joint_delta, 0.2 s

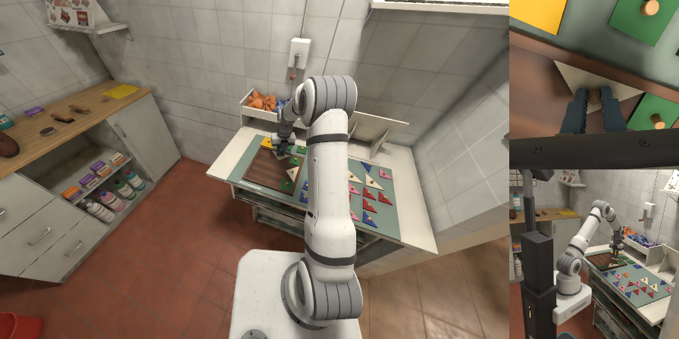R joints -7 41 91 0 48 -1, 648 68 37, 0 0 -100, 12 -99 0, 16. Torso joints 455. Base. Camera 1 156 662, 64 5 -76, 8 -100 0

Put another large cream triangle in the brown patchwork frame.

R500500500500500500507 B500500500
